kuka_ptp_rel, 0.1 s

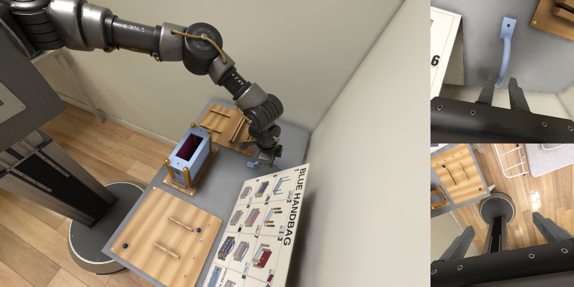R joints 136 27 -95 137 -68 40 -154, 336 -154 456, 0 0 -100, 0 -100 0, 110. L joints 79 37 -111 51 -52 -7 -62, 669 500 80, 27 22 -94, -19 97 17, 26. Torso joints 799. Camera 676 56 735, -29 50 -82, 85 53 2

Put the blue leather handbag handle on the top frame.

R: PTP_REL {A1 0.05, A2 0.01, A3 0.07, A4 0.11, A5 0.05, A6 0.03, A7 0.15}
L: PTP_REL {A1 -0.86, A2 -0.64, A3 -0.14, A4 -1.71, A5 0.82, A6 0.66, A7 -0.55}
